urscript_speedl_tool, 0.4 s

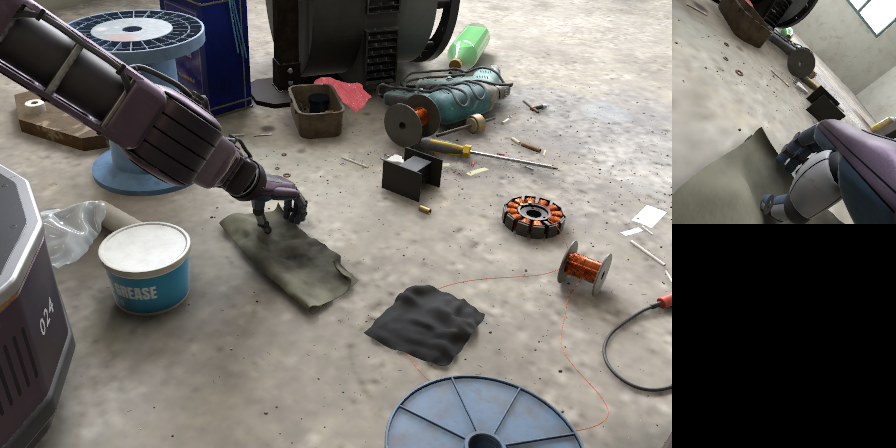R -87 619 970, 10 99 9, 71 -14 69, 33, tips 12 17 105, 18 63 105, 3 63 105, -11 63 102, -23 65 92. Camera 636, 1 54 84, 100 -2 0

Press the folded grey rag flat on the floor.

speedl(in_tool([0.002, -0.013, -0.001, 0.00, 0.00, 0.00]), a=5)
rq_move(145)
set_thumb([0.000, 0.000, 0.000])
set_index([0.000, 0.000, 0.000])
set_middle([0.000, 0.000, 0.000])
set_ring([0.000, 0.000, 0.000])
set_little([0.000, 0.000, 0.000])
